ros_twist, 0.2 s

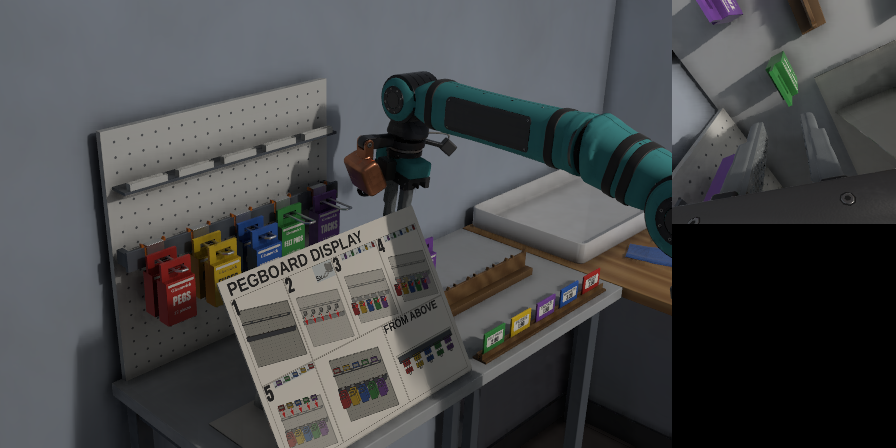R 767 79 1032, 7 7 -100, -99 8 -6, 30. Camera -416 1041 1672, 75 -53 -40, -57 -82 0

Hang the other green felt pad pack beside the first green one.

twist: {linear: {x: 0.005, y: -0.005, z: -0.055}, angular: {x: -0.18, y: 0.10, z: 0.55}}
gripper: {position: 0.030}
